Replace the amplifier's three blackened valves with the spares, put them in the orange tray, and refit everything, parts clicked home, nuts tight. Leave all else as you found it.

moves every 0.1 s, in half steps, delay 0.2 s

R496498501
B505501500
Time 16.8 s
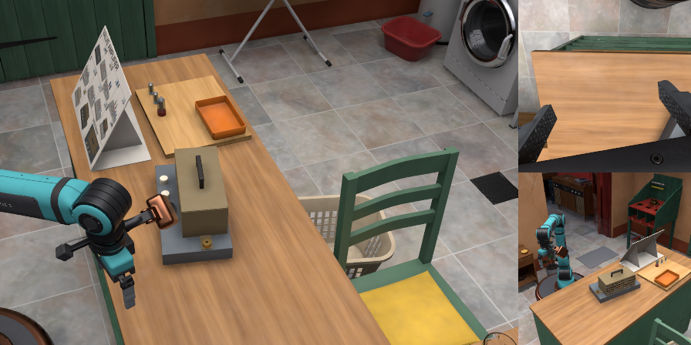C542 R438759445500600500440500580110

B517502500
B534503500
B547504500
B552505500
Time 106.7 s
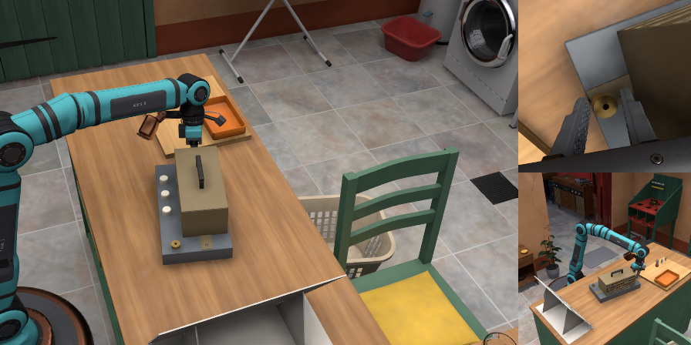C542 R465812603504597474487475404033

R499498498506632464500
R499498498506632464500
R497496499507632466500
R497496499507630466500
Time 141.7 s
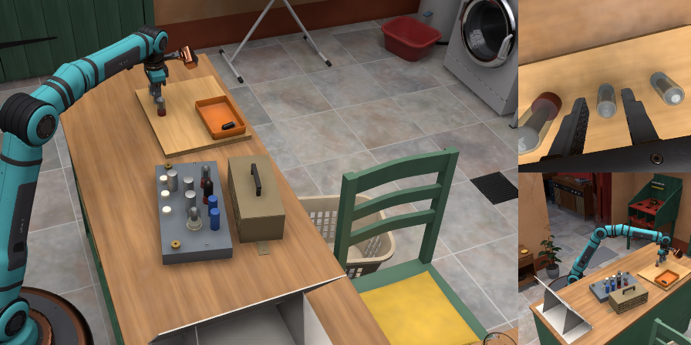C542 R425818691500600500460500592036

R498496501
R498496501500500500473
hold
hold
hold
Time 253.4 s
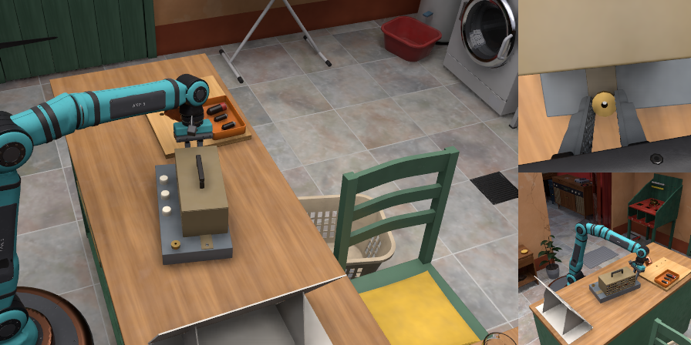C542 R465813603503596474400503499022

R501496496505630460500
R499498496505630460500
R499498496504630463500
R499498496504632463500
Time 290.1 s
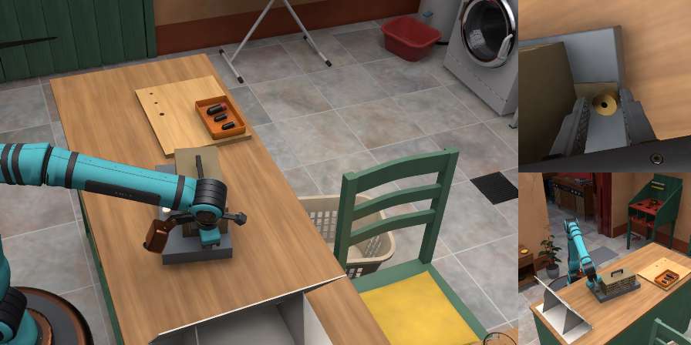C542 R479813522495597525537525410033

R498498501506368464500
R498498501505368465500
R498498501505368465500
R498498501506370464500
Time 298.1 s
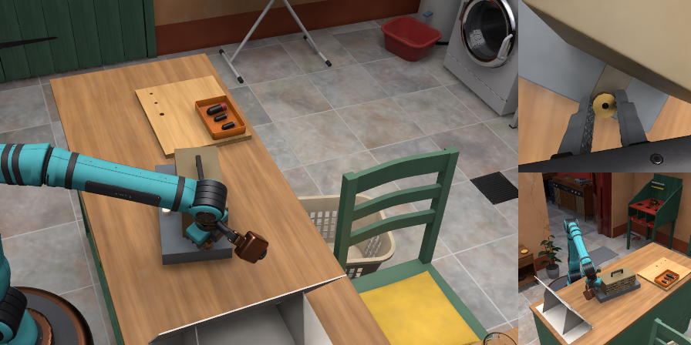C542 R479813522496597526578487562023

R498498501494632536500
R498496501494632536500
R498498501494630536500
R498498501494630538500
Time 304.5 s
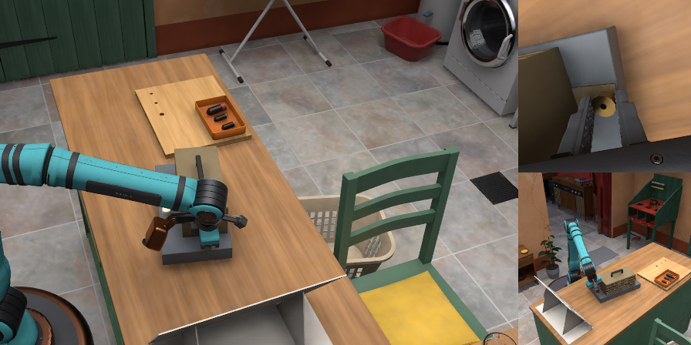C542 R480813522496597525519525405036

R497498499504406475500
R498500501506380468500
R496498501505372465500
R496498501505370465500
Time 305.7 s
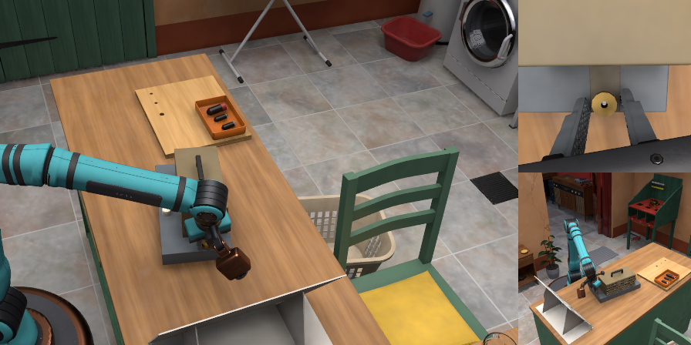C542 R480814522495597525577487562033

R499496503507368466500
R498496501507368466500
R498496501506368464500
R496498501506370464500
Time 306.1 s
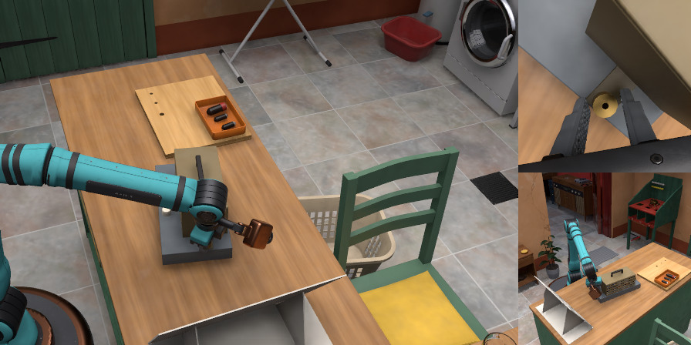C542 R480814522495597525517476595033

R496498501507370466500
R498498501506378468500
R498496501505410477500
R496496499504450488479
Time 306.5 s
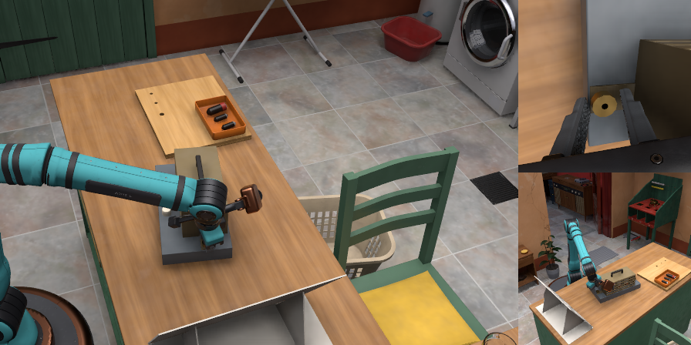C542 R479814522496597525441477578033

R496496499502492499500
R496498499500522506500
R496498499498550513500
R496498501498568520500
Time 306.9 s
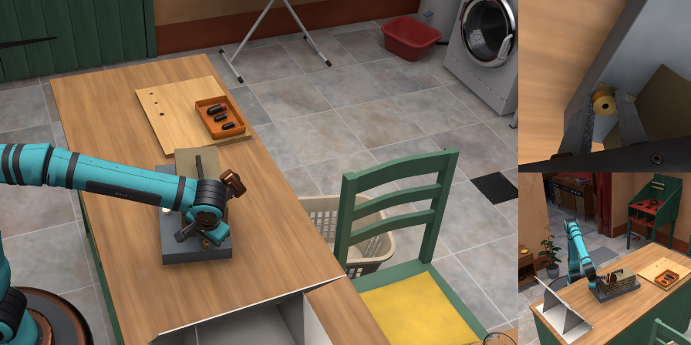C542 R480814522496597525422481559023

R496496501497580522500
R496496501498582524500
R496496501498576520500
R496496501500564517500
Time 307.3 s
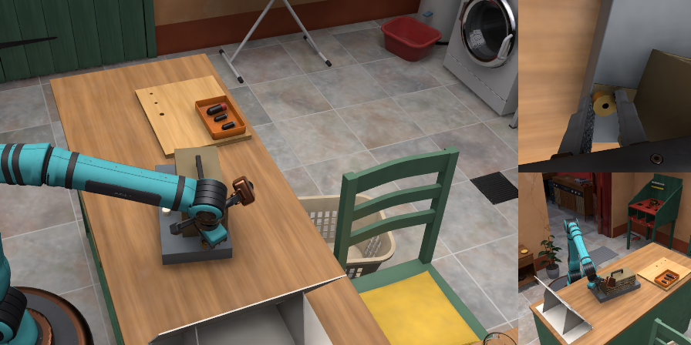C542 R480814522496597525454476586023

R496496501500542511500
hold
R496496501499510504500
hold
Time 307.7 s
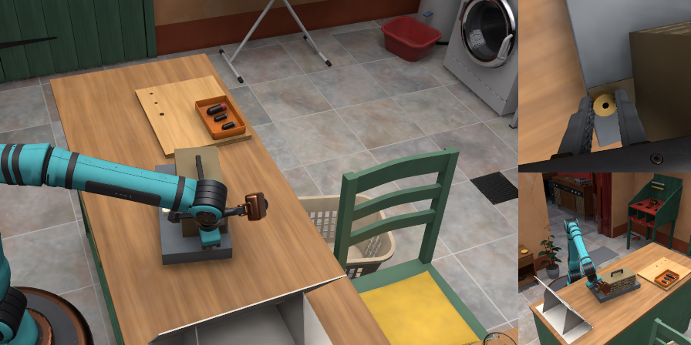C542 R480814522496597525480475595023

hold
R496496501501504502515
R496496501501504502512
hold
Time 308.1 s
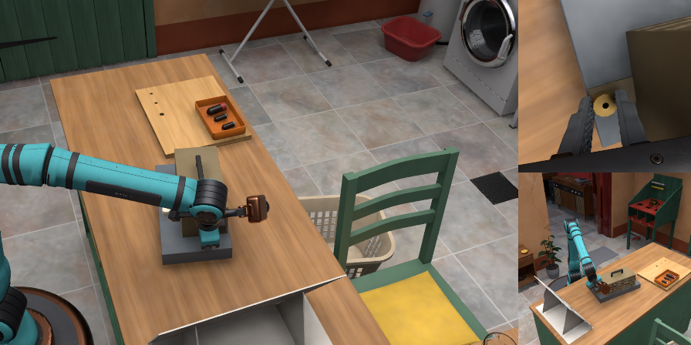C542 R480814522496597525481475595027

hold
hold
hold
R502478482
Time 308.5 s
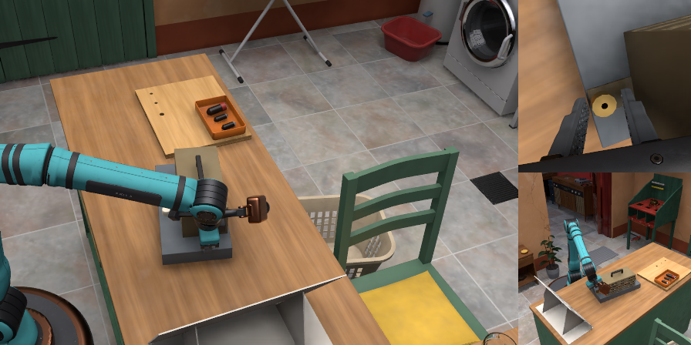C542 R479813522495597525483474595035

R511458460501500497500
R525430426504500492505
R537410398507500489504
R541400380510500486500
R540398372509500484500
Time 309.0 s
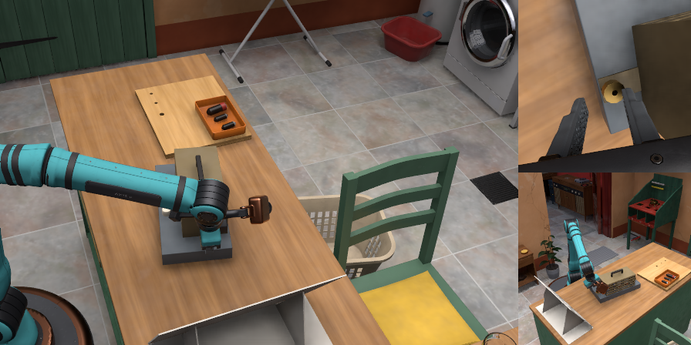C542 R483804512498596527482473595039

R538398370509500484500
R537398369507500485504
R539398368507500485500
R541400369507500485504
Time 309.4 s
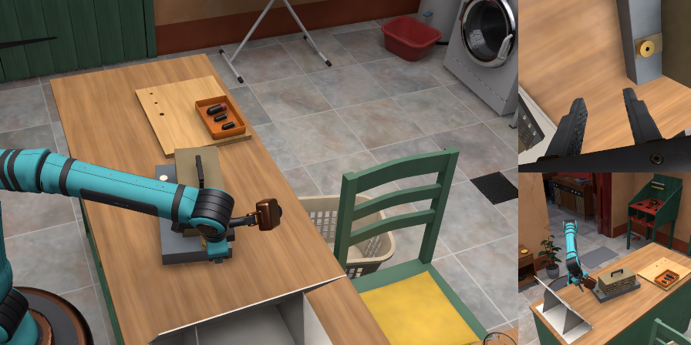C542 R489789493506594532480469593039

R543402367509500484500
R544406364509498484500
R541404363510498486500
R540402365507500485505
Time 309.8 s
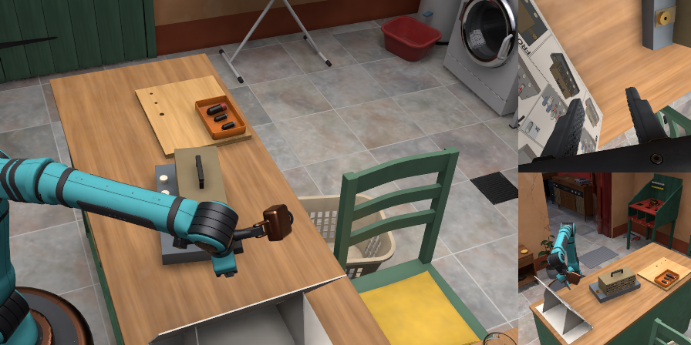C542 R498771467515591538477466591045

R539400370509500484500
R537410375511500482500
R532458396517500481500
R524508424523500481500
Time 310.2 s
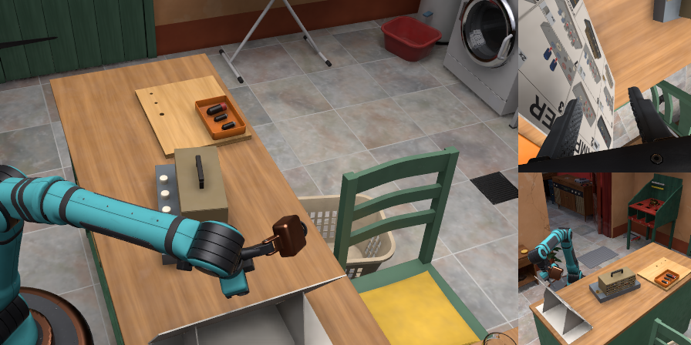C542 R504756448522588542473464589050

R514538461531500481500
R508538487533500480500
R502524499526500484500
hold
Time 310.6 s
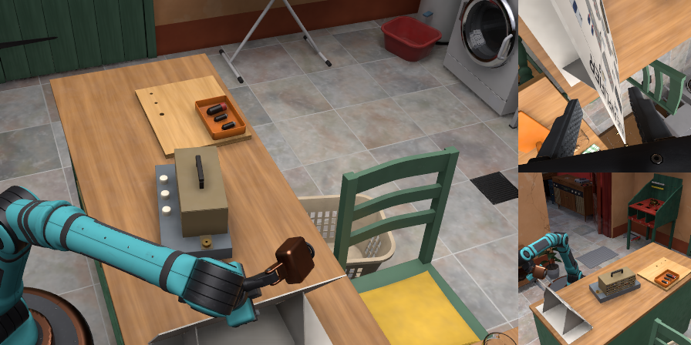C542 R508757435531578554469455584050

hold
hold
hold
R503510514500500500496
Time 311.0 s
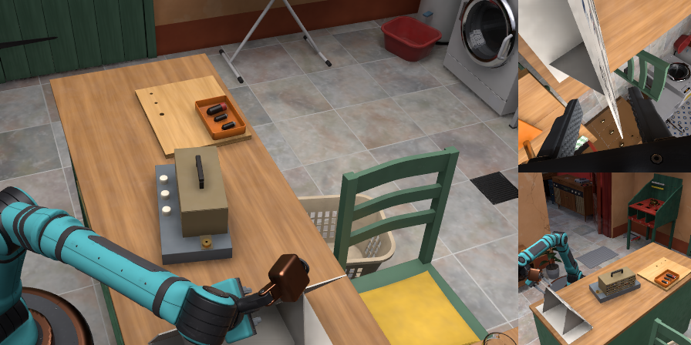C542 R509759435535571560466450579050

R509522526500500500493
R517532536
R520534540498500501497
R521534537
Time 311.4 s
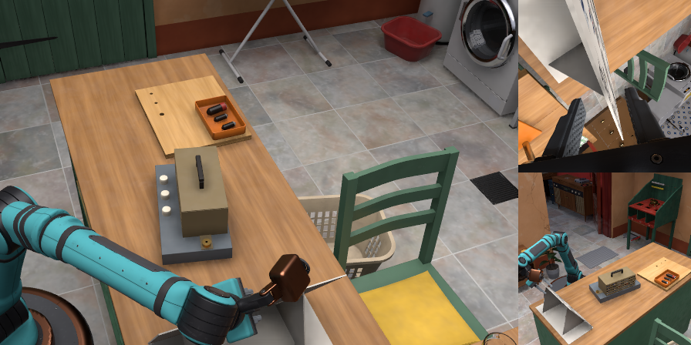C542 R510763439535571560466449579043

R518532534
R512520523
hold
R499500503
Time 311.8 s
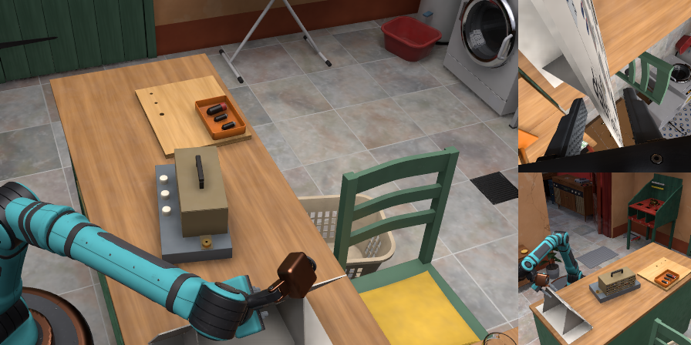C542 R514768444535572560467450580040

hold
hold
R496498499499500498460
hold
hold
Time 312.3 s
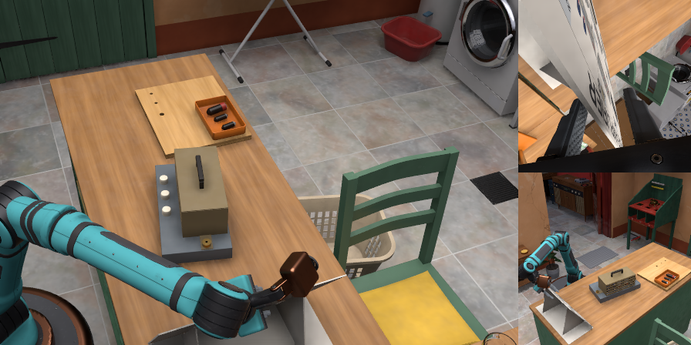C542 R514769445535572560467450580036

R498496501
hold
hold
R496490501
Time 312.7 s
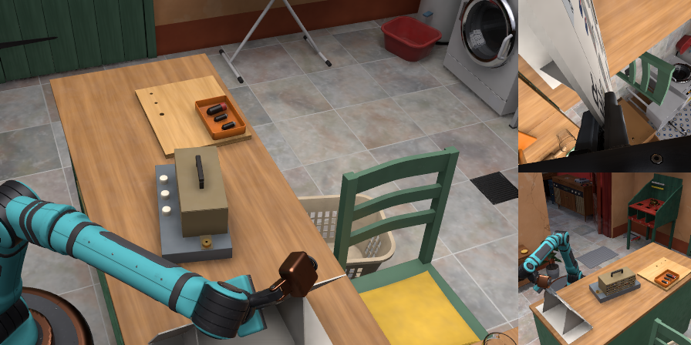C542 R514769445535572560466450580002

R498480501
R496470501
R496466499
R496470499
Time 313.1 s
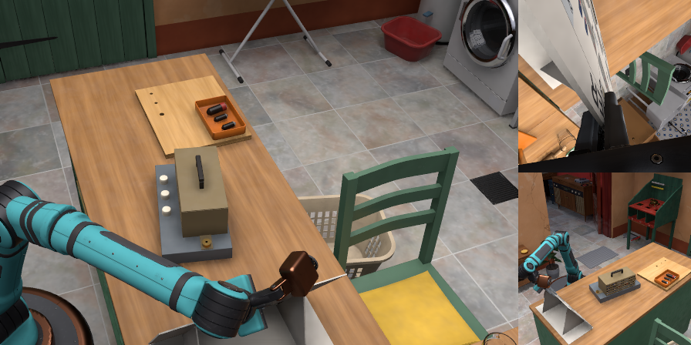C542 R514767445536572559466451580002

R496480499502500499500
R496488499
R496494499503500501500
hold
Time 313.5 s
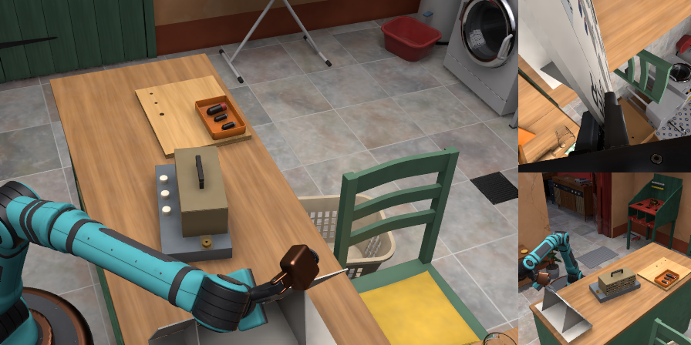C542 R514764445536572559466451580002

hold
R497470503
R496440508
R489398517
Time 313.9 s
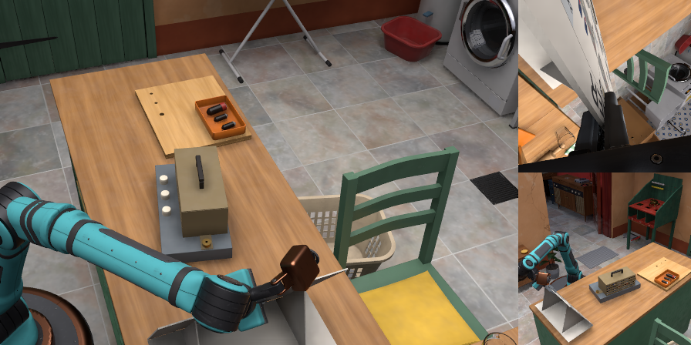C542 R514763445535572560466450580002

R479372531
R469358551501498497500
R460360573501496497500
R450374594501494497500
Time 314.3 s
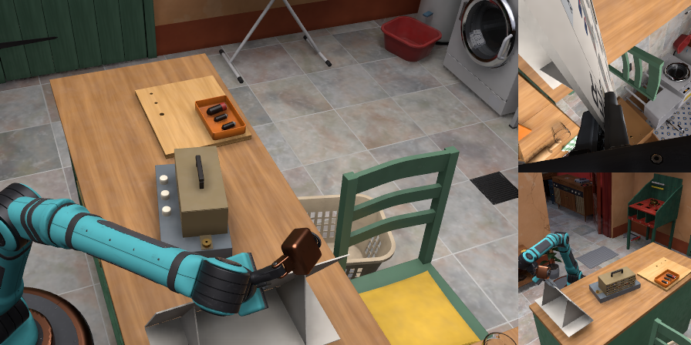C542 R512745449535572560467450580002

R441390610502494499500
R435410622502488499500
R433428629500484500500
R428444633500480500500
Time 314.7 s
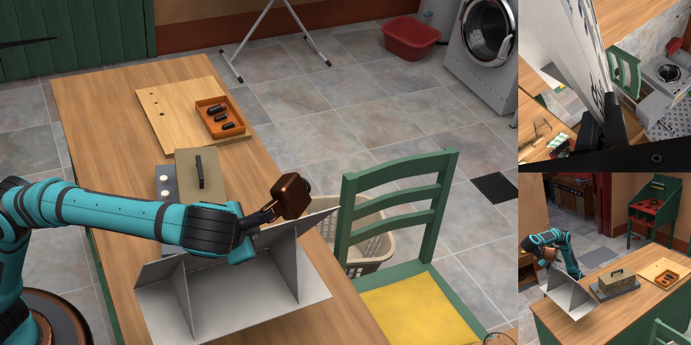C542 R503726466533572561463450578002

R421454638502480499500
R415460640502478499500
R412466643500476500500
R414472642500474500500
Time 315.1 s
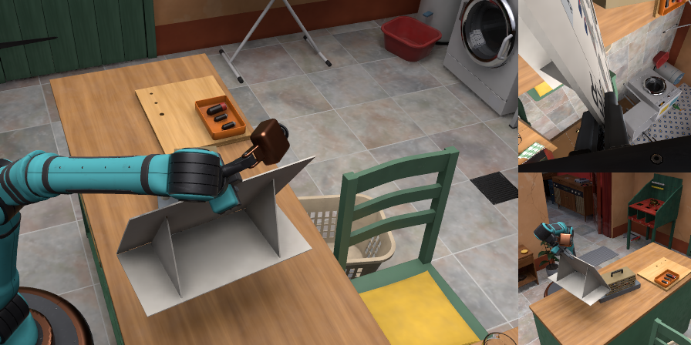C542 R493718486526572564455450574002

R416480642500474500500
R417490643502472499500
R417498645502472499500
R420500648502470499500
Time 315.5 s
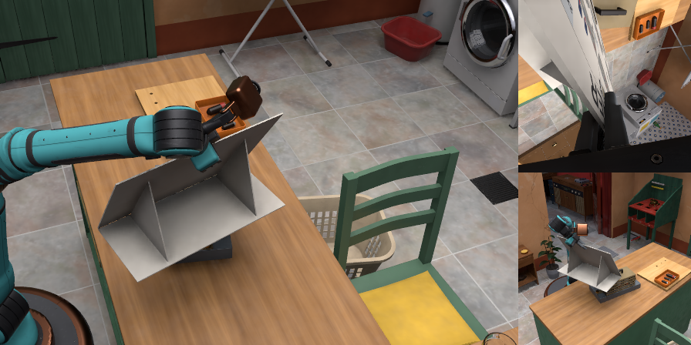C542 R479714511517572567445450567002

R421498650500468500500
R418496649500466500500
R415496646501464502500
R417498645501464502500
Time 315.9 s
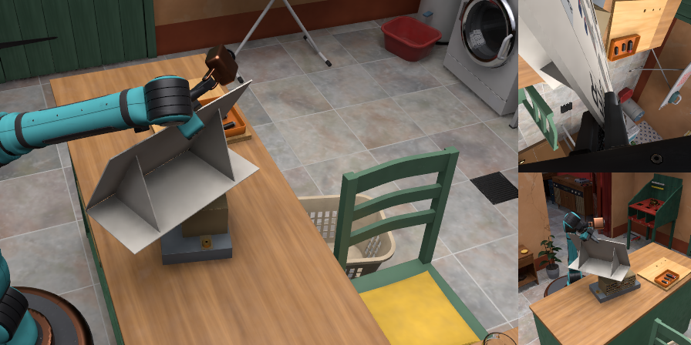C542 R464714539503572569432451555002

R420496647501464502500
R422496646500462500500
R421494644502462499500
R418496643502460499500
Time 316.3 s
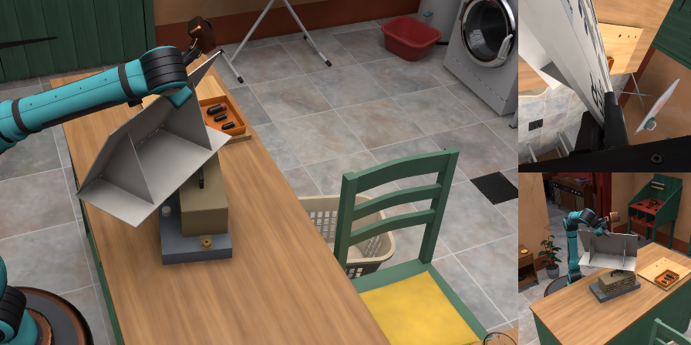C542 R451714564488573568422451539002

R414498642503462501500
R415500644503462501500
R415502646501464502500
R417498645501464502500
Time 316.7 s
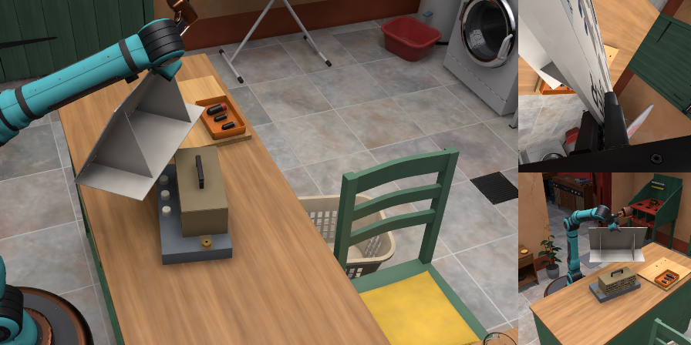C542 R439714585475573564416451523002

R419496645501466502500
R420496640503466501500
R423500637503466501500
R423508637501468502500
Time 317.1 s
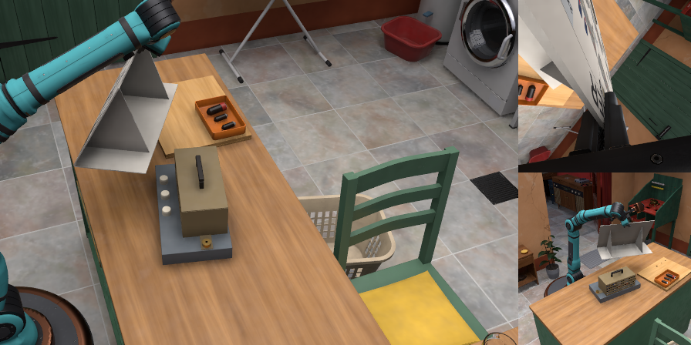C542 R426714610462573557413451505002

R425518636501468502500
R425528636501468502500
R426540634501468502500
R426558627501474502500
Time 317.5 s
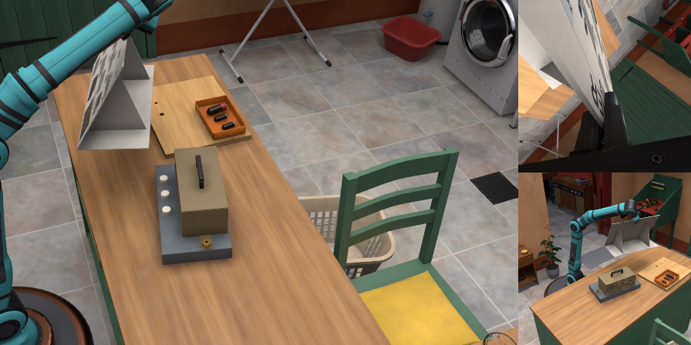C542 R411717636451573548414451486002

R429578620501478502500
R437598605501484502500
R449614592501486502500
R461624571499488503500
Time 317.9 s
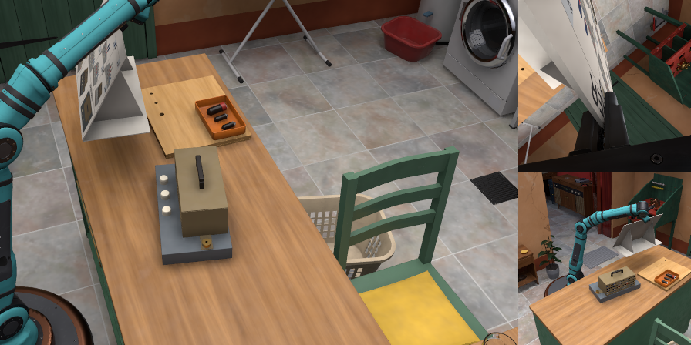C542 R401727654445572542417451475002

R471628550
R483626531498496501500
R491620518
R498598507
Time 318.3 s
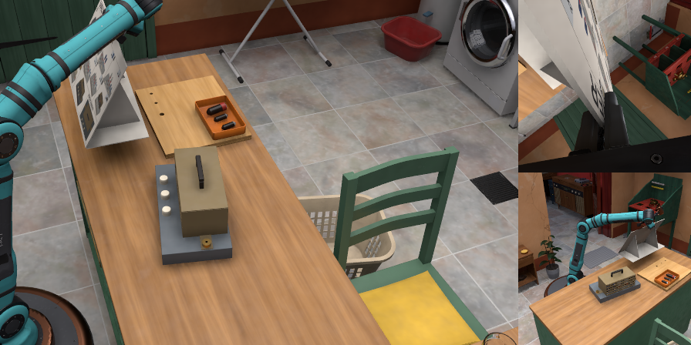C542 R394748667442572539419451469002

R503576503
R504554499
R504540499
R501524497
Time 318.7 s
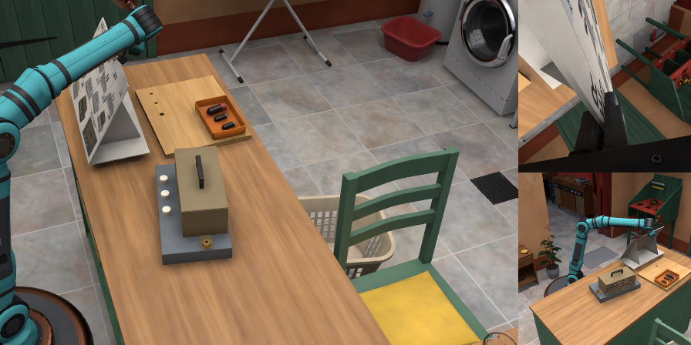C542 R394765669442572538419451469002

hold
hold
hold
hold
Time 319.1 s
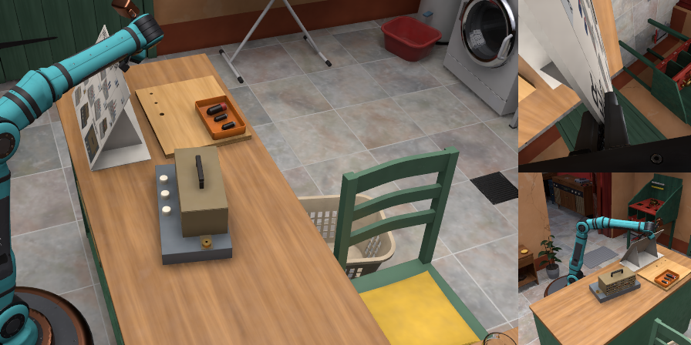C542 R394769669442572538419451470002

R499498498500500500537
hold
hold
hold
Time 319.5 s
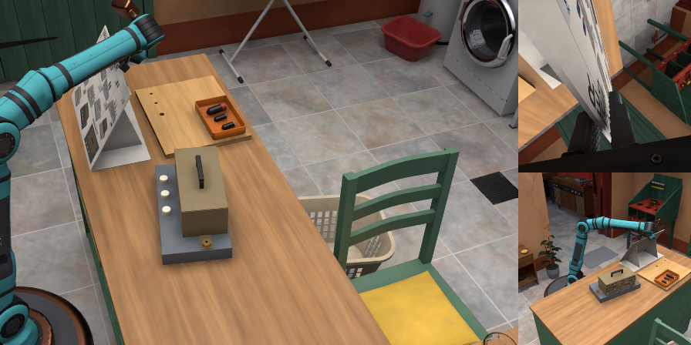C542 R394769669442572538419451470032

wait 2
R506490492
R516478486
R528464477500500500504
R537454472
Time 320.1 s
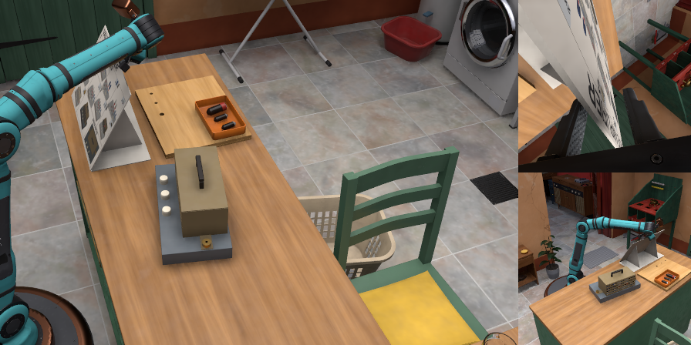C542 R395767668442572538419450470041

R537452472
R533456474
R525468481
R514480487
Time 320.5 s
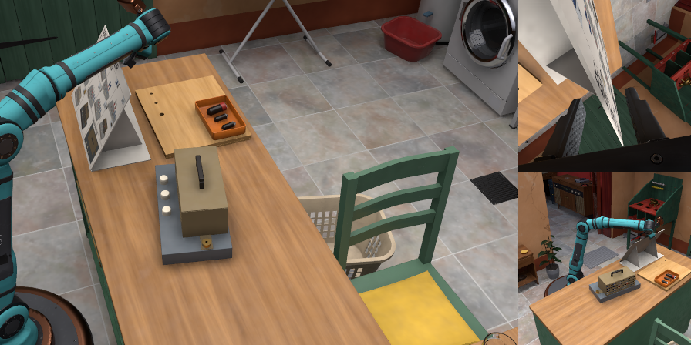C542 R401761664442572538419450470043

R506490494500498500504
hold
R499498498
R499498498500500500497
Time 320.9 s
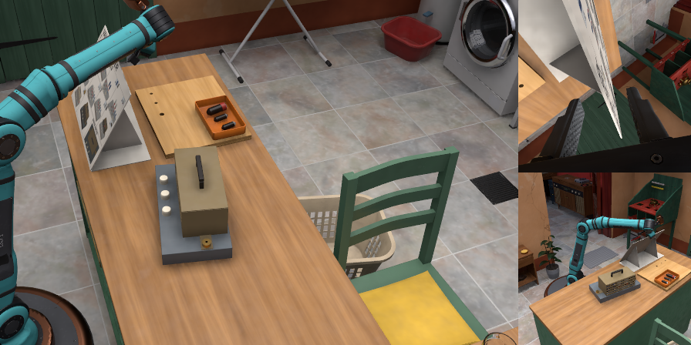C542 R403759663442572537419450469047

hold
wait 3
R498498494
R500498494
hold
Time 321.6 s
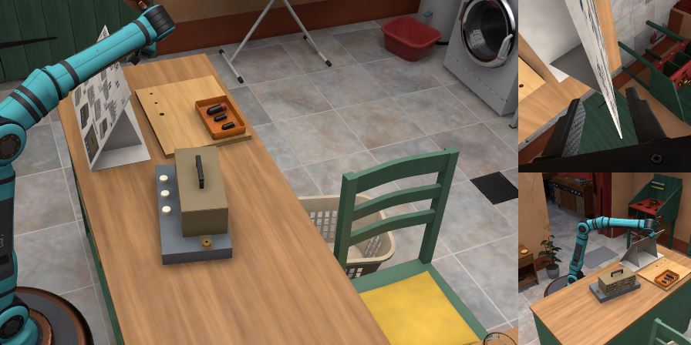C542 R403759663442572537419450469044

hold
hold
R497488484494500487511
R493478468484500474534
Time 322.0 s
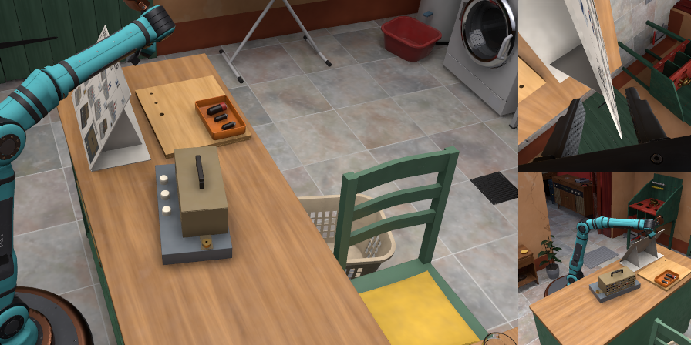C542 R403759663442572537419450469045

R485460446471500453500
R483448427461500437524
R482440417456500428500
R484438417455500427510
